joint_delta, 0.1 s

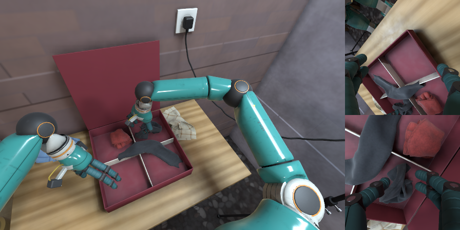R joints 136 53 -94 82 102 -74 39, 629 -82 840, 19 7 -98, 93 31 20, 43, tips 0 -30 146, 12 29 147, -12 30 146. L joints 121 67 -66 92 122 -101 -85, 486 144 906, -31 -22 -93, 76 54 -38, 120, tips 0 70 145, 12 -68 146, -12 -68 146. Torso joints 297. Base. Camera 218 114 1447, 48 -45 -75, -61 -79 8

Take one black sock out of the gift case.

R504490474494497507580499t500500500i500499500m500499500 L500500500500500500500499t500500500i500500500m500500501
